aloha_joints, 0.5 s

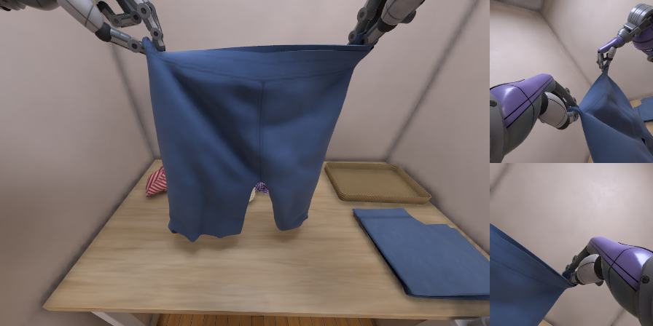R joints 113 50 -36 129 52 -97 51, 489 -175 1333, 61 6 -79, 78 7 62, 0, tips 13 43 125, 24 52 126, 1 52 126, -10 43 56. L joints 96 41 -12 102 97 -82 -6, 489 144 1330, 30 -54 -79, -39 68 -62, 0, tips 18 -45 122, 25 -58 125, 6 -56 125, -10 -43 56. Torso joints 442. Base. Head 0 36. Camera 170 0 1342, 81 0 -58, 0 -100 0
[1.679, 0.721, -0.212, 1.783, 1.694, -1.423, -0.096, 0.00, 0.018, -0.045, 0.122, 0.025, -0.058, 0.125, 0.006, -0.056, 0.125, -0.010, -0.043, 0.056, 1.979, 0.873, -0.624, 2.244, 0.915, -1.697, 0.890, 0.00, 0.013, 0.043, 0.125, 0.024, 0.052, 0.126, 0.001, 0.052, 0.126, -0.010, 0.043, 0.056, 0.442, 0.000, 0.000, 0.000, -0.001, 0.621]

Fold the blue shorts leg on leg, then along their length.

[1.679, 0.726, -0.209, 1.780, 1.694, -1.427, -0.097, 0.00, 0.017, -0.059, 0.115, 0.022, -0.047, 0.121, 0.006, -0.047, 0.120, -0.010, -0.042, 0.056, 1.975, 0.880, -0.620, 2.242, 0.919, -1.695, 0.883, 0.00, 0.018, 0.072, 0.114, 0.020, 0.037, 0.121, 0.005, 0.039, 0.119, -0.010, 0.043, 0.056, 0.442, 0.000, 0.000, 0.000, -0.001, 0.622]
